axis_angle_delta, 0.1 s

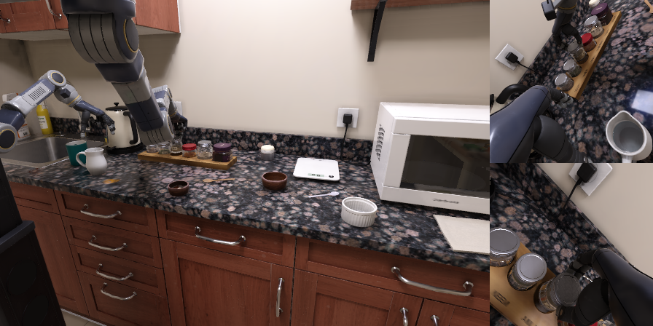R 676 -149 97, 0 -3 -100, 99 -13 1, 47, tips 15 15 124, 24 78 125, 7 76 125, -10 43 56, -22 42 51. L 560 142 151, -3 0 -100, -61 79 1, 95, tips 15 9 124, 24 -101 125, 6 -102 125, -10 -40 66, -21 -39 60. Base. Camera -488 -507 409, 94 4 -35, 4 -100 -1

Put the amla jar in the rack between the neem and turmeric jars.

right position: 0.0 -0.1 -1.2; rotation: -0.08 -0.08 -0.99 6.0; gripper: 3.2; thumb: 0.3 3.6 -1.0; index: -0.2 -1.9 -0.4; middle: -0.1 -1.8 -0.5; ring: 0.0 -0.1 0.1; little: 0.0 0.0 0.0
left position: 0.0 0.0 0.0; gripper: 9.6; thumb: 0.0 0.0 0.0; middle: 0.0 0.0 0.0; ring: 0.0 0.0 -0.1; little: 0.1 0.0 -0.1
base: 0.0 0.0 0.0
